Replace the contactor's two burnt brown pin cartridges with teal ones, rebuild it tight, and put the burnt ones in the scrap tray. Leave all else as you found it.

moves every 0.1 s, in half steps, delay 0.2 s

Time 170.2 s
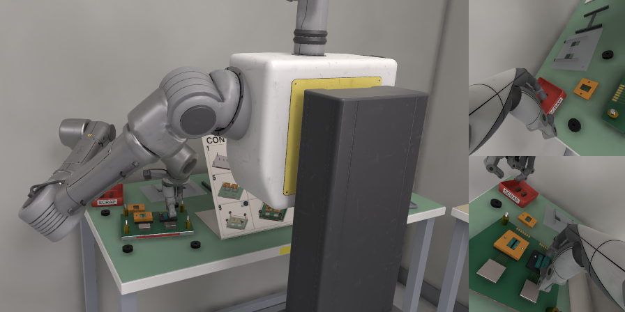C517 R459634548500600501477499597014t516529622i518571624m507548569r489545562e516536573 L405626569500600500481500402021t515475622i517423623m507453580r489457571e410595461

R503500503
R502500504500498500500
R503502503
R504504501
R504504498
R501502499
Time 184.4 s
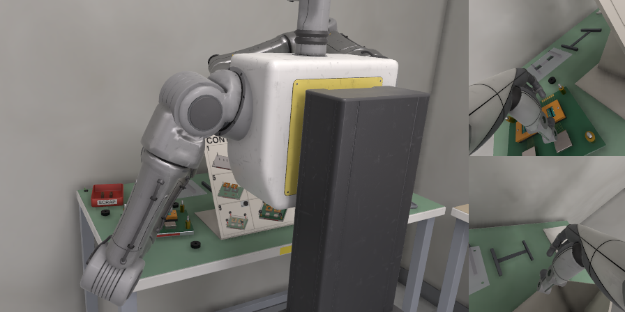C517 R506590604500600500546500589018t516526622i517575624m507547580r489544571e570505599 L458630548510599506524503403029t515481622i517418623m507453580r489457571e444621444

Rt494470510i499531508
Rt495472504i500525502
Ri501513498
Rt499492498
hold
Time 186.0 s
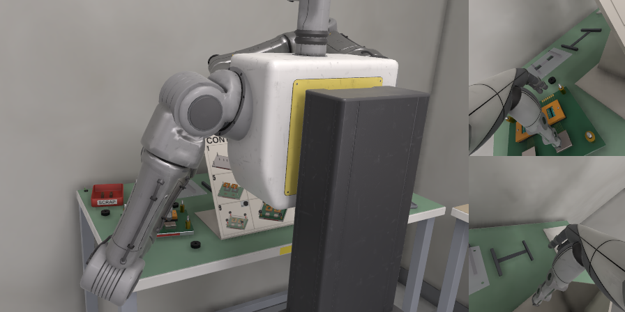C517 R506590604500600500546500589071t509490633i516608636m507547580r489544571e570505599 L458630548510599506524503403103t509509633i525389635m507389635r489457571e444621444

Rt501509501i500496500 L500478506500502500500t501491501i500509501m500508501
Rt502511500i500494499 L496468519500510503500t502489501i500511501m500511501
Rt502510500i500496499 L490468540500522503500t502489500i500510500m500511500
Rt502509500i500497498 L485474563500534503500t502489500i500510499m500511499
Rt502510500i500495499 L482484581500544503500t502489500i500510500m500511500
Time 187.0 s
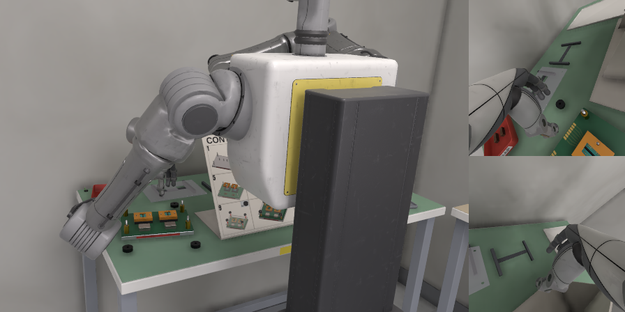C517 R505590604500600500546500589039t513514634i516591636m507547580r489544571e570505599 L453623571508600501483503401061t512489634i525410635m507412635r489457571e427609467

Rt500503499i501495499m500500498r500500498 L526496592506552503500t500500501m500501500
Rt500498500i500497500m499500500r500499500 L539496591506552503500t500499500i500501500
Rt501502500i500495500m500500501r500500501 L544496588506552503500
Rt500499500i499500500r500500501 L550498585506550503500
Rt500506499i500495499m500500499r500501499 L551504580506548503500m500499500
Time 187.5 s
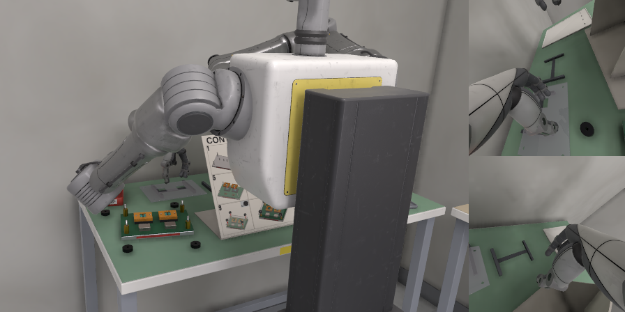C517 R505590604500600500546500589027t514521634i517581635m507547579r489543570e570505599 L458623595505600500440503420057t513486635i525412635m507414635r489457571e423594493

Rt500500501i500499500m500501500r500500499 L545514569504542501500
Rt500499500i500501500r500500501 L536528552504534501500
Rt500503500i500496500m500500499r500500499 L522538532504522501500
Rt500501500i499500500m500500501r500500501 L510538515503510503500
Rt500503500i500497500m500499500r500500499 L504526504501504501500
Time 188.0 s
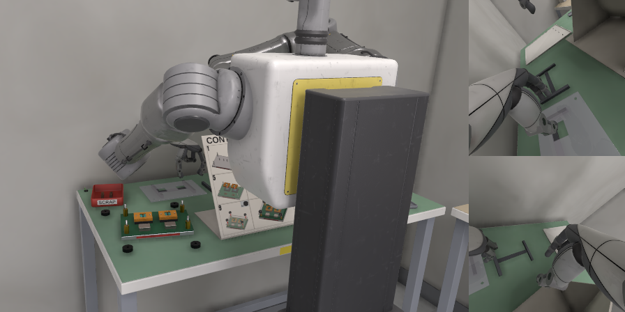C517 R506590604500600500546500589026t514521634i516579635m507547580r489543571e570505599 L469627615503600501412503452055t513485634i525413635m507413635r489457571e435581517

Rt500499500i500502500m500500501r500500501 L501512499
hold
hold
hold
hold
hold
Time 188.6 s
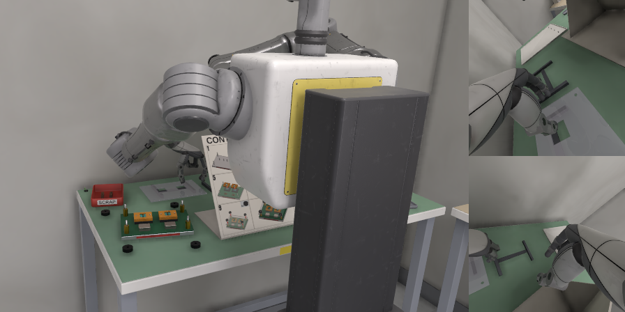C517 R506590604500600500546500589024t514523634i516578635m507547580r489544571e570505599 L470632617503600501411503455055t513485634i525413635m507413635r489457571e439580520

R498498496
L501498496
hold
R500498497
hold
L500498497
L500510497
L501522496
L501530496
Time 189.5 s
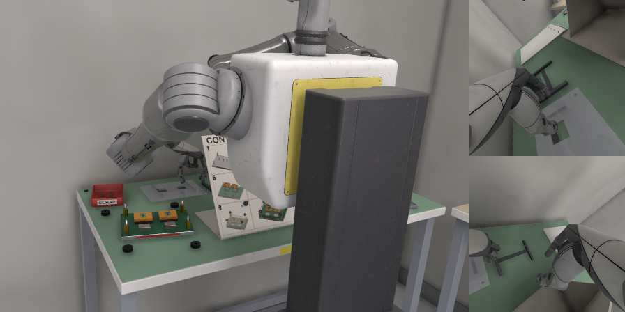C517 R505590604500600500546500589024t514523634i516579635m507547580r489544571e570505599 L470632617503600501411503455055t513485634i525413635m507413635r489457571e439580520

L500526497
L500514497
hold
hold
hold
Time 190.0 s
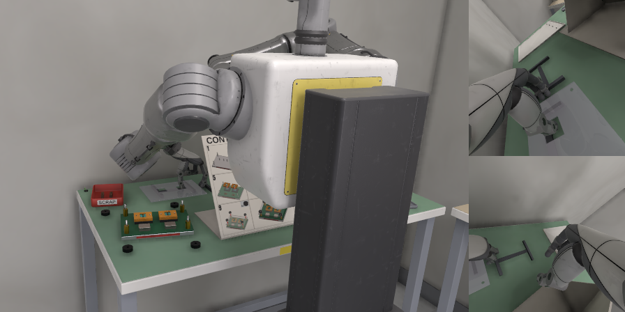C517 R505590604500600500546500589024t514523634i516579635m507547580r489544571e570505599 L470639617503600501411503455055t513485634i525413635m507413635r489457571e441582520

Lt501497500i500503500m500504500
Lt501495500i500505500m500505500
Li500505500m500505500
Lt501496500i500505500m500505500
Lt501496500i500505500m500505500
Lt500501500i500501500m500501500
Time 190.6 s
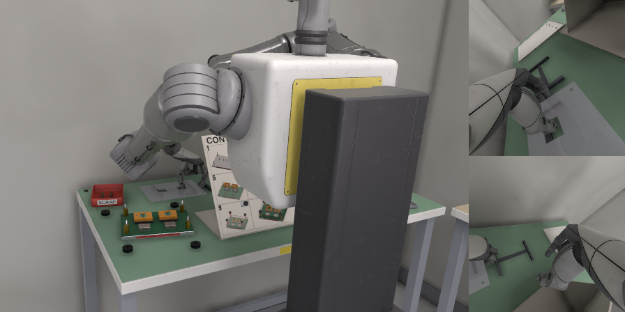C517 R505590604500600500546500589024t514523634i516579635m507547580r489544571e570505599 L470639617503600501411503455047t513481634i525417635m507417635r489457571e441582520

Lt501483497i499507499m499507498r500500499
Lt503466490i498515496m499515494r500500497
Lt505454483i498522494m499522492
Lt505456483i498522494r500500497
Lt505455483i498524494m499523492r500500497
Lt505455483r500500497
Lt505456483r500500497
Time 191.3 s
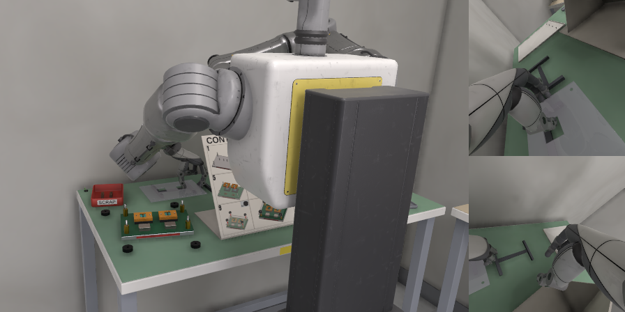C517 R505590604500600500546500589024t514523634i516579635m507547580r489544571e570505599 L470639617503600501411503455041t514478634i525420635m507420635r489457568e441582520

Lt505455482r500499497
Lt505455482r500499497
Lt505455482
L501494499497500500500t504455482r500499498
L501486499494500500500t504455482i498524493
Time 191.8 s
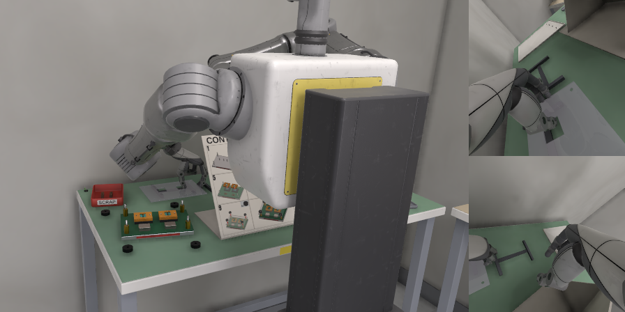C517 R505590604500600500546500589024t514523634i516579635m507547580r489544571e570505599 L470639617503600501411503455041t514478634i525420635m506420635r489456563e441582520

L501480499494500500500t504455482r500499499
L500472497t504455482r500498499
L500462497t504455482
L500464497t504455482
Lt504455482
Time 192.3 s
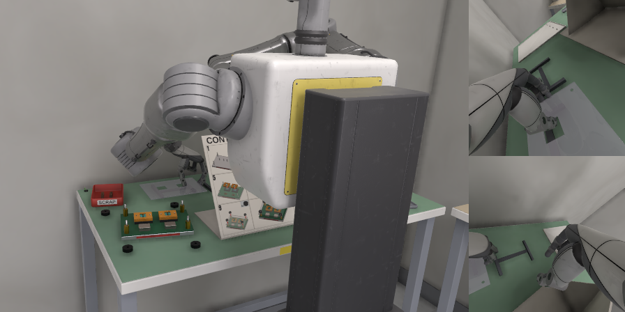C517 R505590604500600500546500589024t514523634i516579635m507547580r489544571e570505599 L470636617503600498411502455041t514478634i526421635m506420635r489454561e441580522

Lt504455482
L501496496t504455482
L501496496499500501500t504455482
Lt504455482
L500488497t504455482
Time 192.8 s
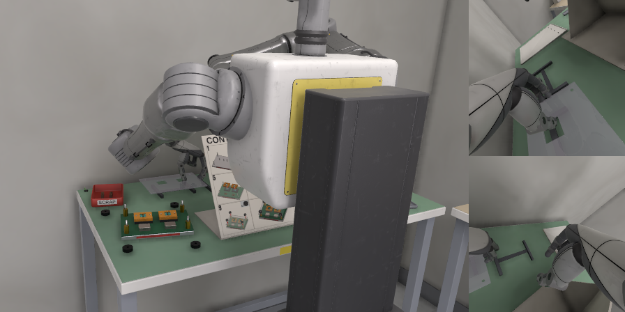C517 R505590604500600500546500589024t514523634i516579635m507547580r489544571e570505599 L470631617503600498411502455041t514478634i526421635m506420635r489453560e440579522

L500474497t504455482
L497460492t504455482m500523492
L494454480500502500500t504455482
L484456458500504500500t504455482
L474468434500506500500t504455482
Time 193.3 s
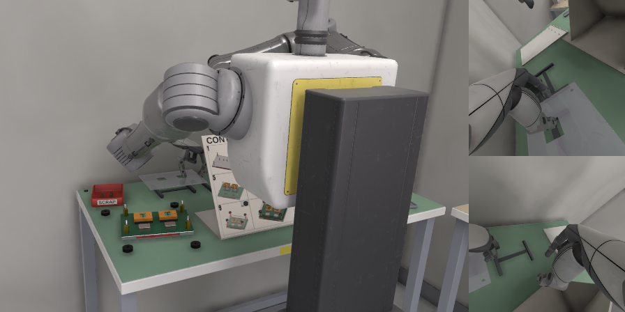C517 R505590604500600500546500589024t514523634i516579635m507547580r489544571e570505599 L470627616502600498411501455041t514478634i526421635m507420635r489453560e438578522

L466480416500508500500t504455482
L464492409499508499500t504455482
L468496405497508500500t504455482
L474498405497508500500t504455482
L484498403499510499500t504455482
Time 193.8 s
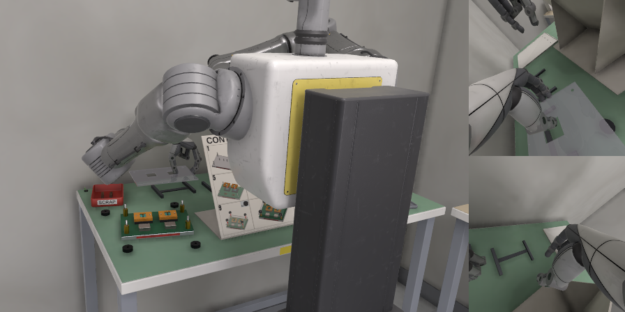C517 R505590604500600500546500589024t514523634i516579635m507547580r489544571e570505599 L464620603502600499409501459041t514478634i526421635m508420635r489453560e425582508

L494500401499510499500t504455482
L504500402497510500500t504455482
L512500405497508500500t504455482
L522500406497508500500t504455482
L526500407499510499500t504455482
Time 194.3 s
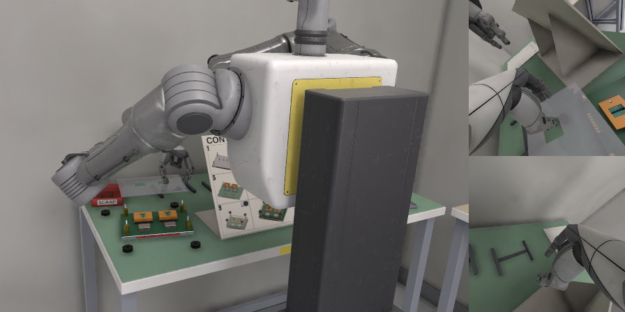C517 R505590604500600500546500589024t514523634i516579635m507547580r489544571e570505599 L460620576502600499406501466041t514478634i526421635m508420635r489453560e415588488

L528506411499510499500t504455482
L528514417499508499500t504455482
L523520434497506500500t504455482
L514526461t504455482
L508522486t504455482
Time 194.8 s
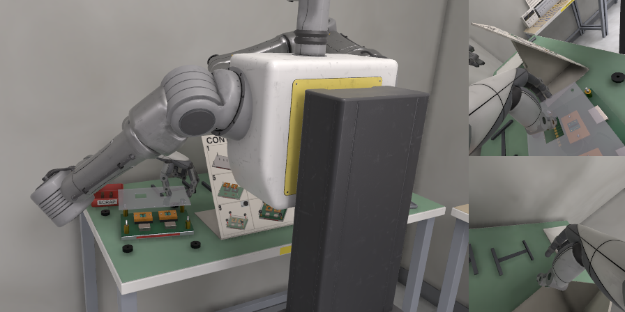C517 R505590604500600500546500589024t514523634i516579635m507547580r489544571e570505599 L465622553502600499404502473041t514478634i526421635m508420635r489453560e411593471

L504510496t504455482
Lt504455482
Lt504455482
Lt504455482
L501498499t504455482
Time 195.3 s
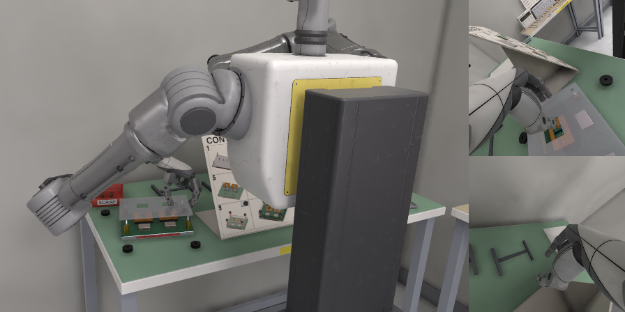C517 R505590604500600500546500589024t514523634i516579635m507547580r489544571e570505599 L467626548502600498403501474041t514478634i526421635m508420635r489453560e411595467

Lt504455482
R504498498 L503500500t504455482
Lt504455482
L503498500501500501500t504455482
Lt504455482
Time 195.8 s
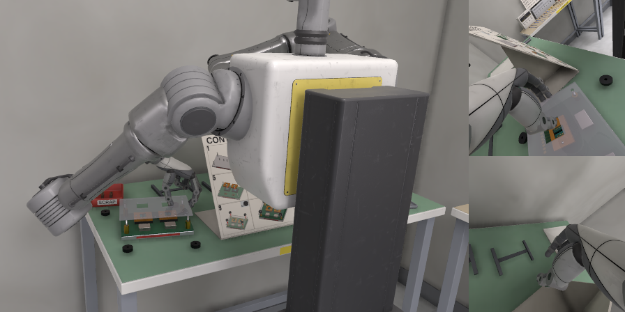C517 R505590604500600500546500589024t514523634i516579635m507547580r489544571e570505599 L467626548502600498403501474041t514478634i526421635m508420635r489453560e411595467

Lt504455482
Lt504455482
L503500500t504455482
L503502500500498500500t505455482
L503504500t505455482
L501504499501498501500t505455482
L501504499t505455482e508508500
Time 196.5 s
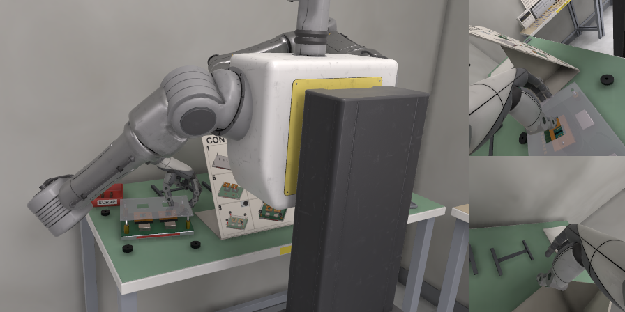C517 R505590604500600500546500589024t514523634i516579635m507547580r489544571e570505599 L467627549502600499403502474041t514478634i526421635m508420635r489453560e412595467

L501504499t505455482
L504506498t505455482
L501506499t505455482
L501508499t505455482
L501508499t505455482
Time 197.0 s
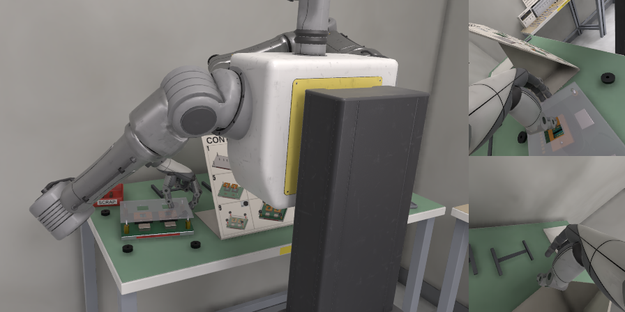C517 R505590604500600500546500589024t514523634i516579635m507547580r489544571e570505599 L467628549502600499404502473041t514478634i526421635m508420635r489453560e413597466

L501508499t505455482
L501508499t505455482
L501506499t505455482
L501506499t505455482
Lt505455482
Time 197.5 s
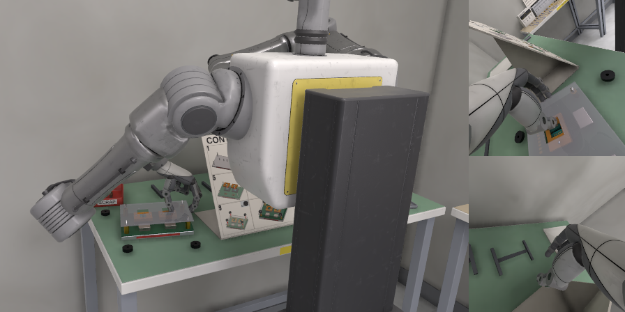C517 R505590604500600500546500589024t514523634i516579635m507547580r489544571e570505599 L467631549502600499404502473041t514478634i526421635m508420635r489453560e414597465

Lt505455482
Lt505455482
Lt505455482
Lt505455482
L501500499501500496500t505455482
L501500499503498494500t505455482
L500500497503500494500t505455482
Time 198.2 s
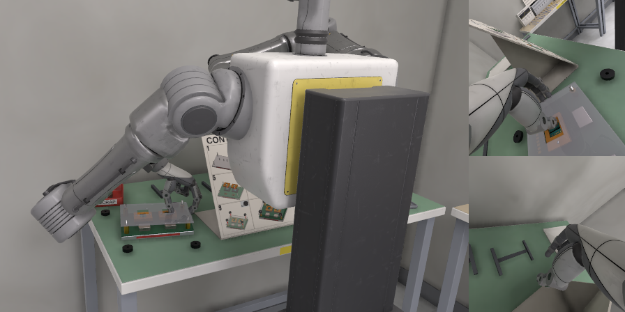C517 R505590604500600500546500589024t514523634i516579635m507547580r489544571e570505599 L467632549501600499404501473041t514478634i526421635m508420635r489453560e414598465

Lt505455482
L501502496t505455482
L504502496499502499500t505456482
L504502496499500499500t505456482
L504500498t505455482
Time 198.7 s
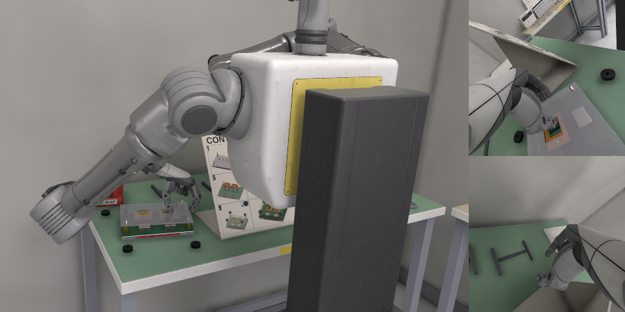C517 R505590604500600500546500589024t514523634i516579635m507547580r489544571e570505599 L467632549504600501404504473041t514478634i526420635m508420636r489453560e414598464

R501498499 Lt505455482
Lt505455482
L503502500t505455482
L501500501501502499500t505455482
L500500500501500499500t505455482
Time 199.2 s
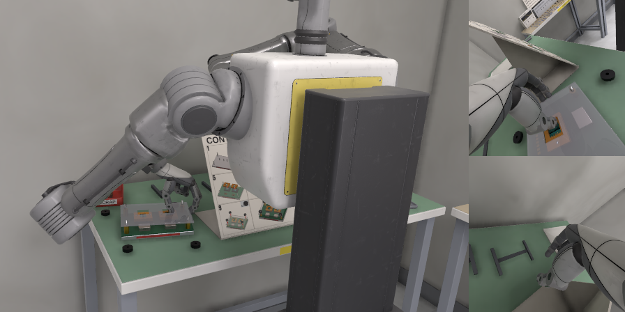C517 R505590604500600500546500589024t514523634i516579635m507547580r489544571e570505599 L467632549504600500404503473041t514478634i526421635m508420635r489453560e414598464

Lt505455482
L501500499t505455482
L503500497t505455482
Lt505455482
Lt505455482
Lt505455482
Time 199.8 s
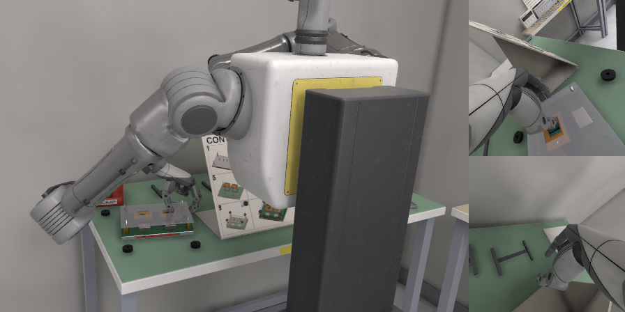C517 R505590604500600500546500589024t514523634i516579635m507547580r489544571e570505599 L467632549504600501404504473041t514478634i526421635m508420635r489453560e414598464

Lt505455482
L501498499500500500500t506455482
Lt506455482
Lt506455482
Lt506455482
Lt505461486i497520495m498520493
Lt502483497i499509499m499509498
Lt500501500i501500500m501500500
Li501500500m501500500
Li500499500m500499500
Lt500500499
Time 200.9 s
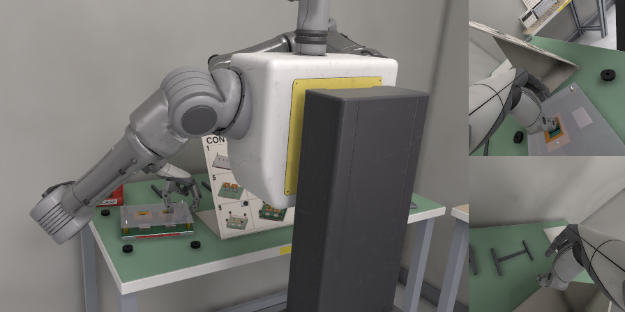C517 R505590604500600500546500589024t514523634i516579635m507547580r489544571e570505599 L467632549504600501404504473044t514480634i527419636m508419636r489453560e414598464

Lt500501500i499498500m500498500
Lt499506500i500494500m500494500r500501502
Lt499508500i499492499m499492499r500502506
Lt499508500i500495499m499496499r500503507
Lt500502501i500499500m499500500r500502507
L501490499t500498500i500502500m500502500r500501505
L501480499m500502500
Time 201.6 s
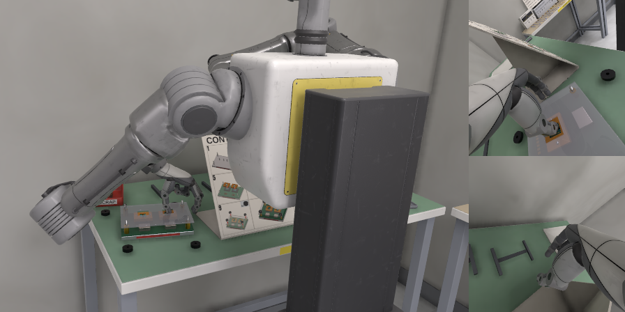C517 R505590604500600500546500589024t514523634i516579635m507547580r489544571e570505599 L467632549504600501404504473060t512487634i526411635m507411635r489455565e414598464

L496466496r500500502
L488460492500496500500
L470468488500492500500
L450484481499486501500
L434492477499484504500
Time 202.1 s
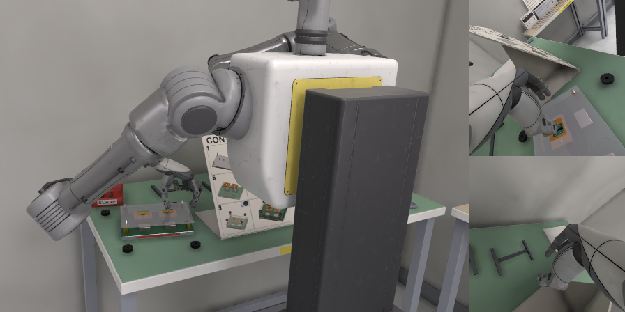C517 R505590604500600500546500589024t514523634i516579635m507547580r489544571e570505599 L466626548504600501404504472056t513485634i526413635m507413635r489457571e412596464

L427496473499482504500
L437498477499484504500
L457500485497488503500
L480498492
hold
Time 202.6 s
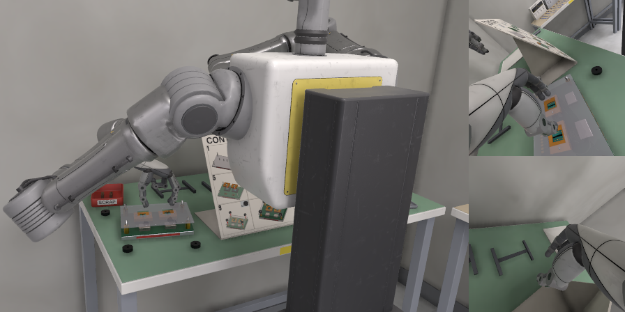C517 R505590604500600500546500589024t514523634i516579635m507547580r489544571e570505599 L450624543502600500409502459056t513485634i526413635m507413635r489457571e406591452

L501498499501500501500
hold
hold
Lt500501501i499498501m499503499
Lt499508502i497490502m498518491
